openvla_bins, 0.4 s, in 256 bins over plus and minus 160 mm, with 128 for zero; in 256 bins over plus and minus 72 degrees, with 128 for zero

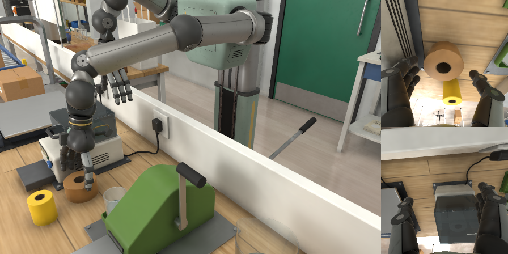R -267 -121 1038, 0 89 46, 63 36 -69, 126, tips 0 -75 145, 23 74 147, 0 74 147, -23 74 147. L -314 133 845, -15 93 35, 64 36 -68, 104, tips 0 61 145, 23 -60 147, 0 -60 147, -23 -60 147. Camera 576, 0 -89 -46

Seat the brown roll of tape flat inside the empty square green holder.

128 128 128 128 128 128 255 128 128 128 128 128 128 128 128 128 128 128 128 128 146 137 128 128 128 210 128 128 128 128 128 128 128 128 128 128 128 128
